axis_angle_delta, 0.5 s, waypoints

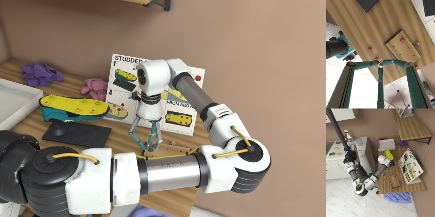R 437 -268 145, 0 0 -100, 47 -88 0, 14, tips 0 -12 198, 12 8 199, -12 7 199. Camera -238 -471 840, 78 19 -60, 29 -95 8

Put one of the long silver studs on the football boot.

position: 4.2 16.7 5.6; rotation: 0.00 0.01 1.00 37.9; gripper: 0.0; thumb: 0.0 1.3 -0.5; index: -2.0 -1.2 -0.8; middle: 2.0 -1.1 -0.8
